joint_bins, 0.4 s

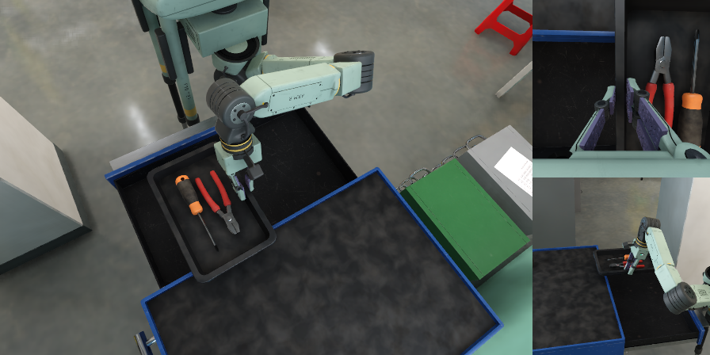R joints -39 114 57 117 68 102 -87, 586 -172 1026, 27 -4 -96, 0 -100 4, 16. Torso joints 568. Camera 837 -306 1710, -33 26 -91, 51 86 6

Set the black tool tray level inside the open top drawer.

142 137 129 151 118 116 90 0 127
